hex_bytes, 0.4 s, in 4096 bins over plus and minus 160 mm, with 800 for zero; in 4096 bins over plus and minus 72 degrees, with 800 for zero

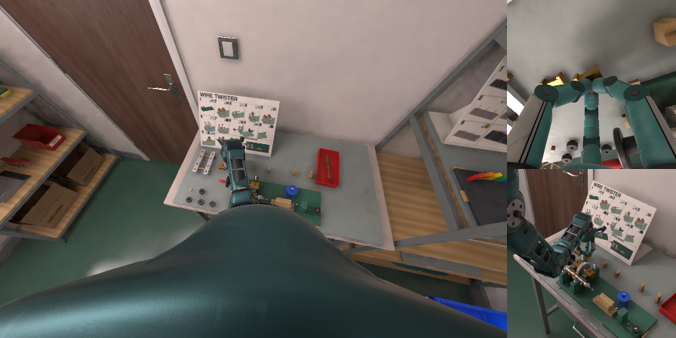R -108 762 463, 0 100 0, 43 0 -90, 1, tips 0 -8 152, 8 5 152, -8 5 152. Base. Camera 823, 0 87 50, 100 0 0

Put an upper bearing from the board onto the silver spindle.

8488BB5677FD7FE807FF6800800800800800800800800800800800800
